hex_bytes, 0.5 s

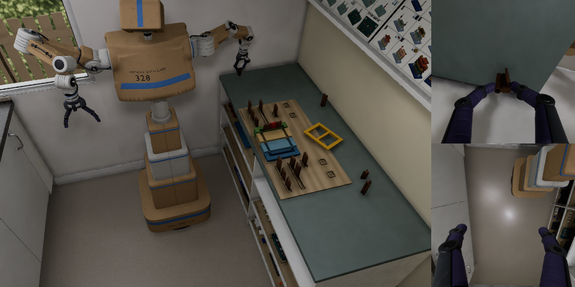R -638 1050 1140, 0 100 0, 96 0 26, 126, tips 0 -74 146, 0 74 147. L 164 1315 1980, -8 99 12, -83 0 -55, 22, tips 0 20 146, 0 -19 146. Base. Camera 1390, 0 72 69, 100 1 0

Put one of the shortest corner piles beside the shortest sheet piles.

7FD7FA802800800800000800800800800800800BA87E650C876800AFCF308007AF7D880086A7C2800800800
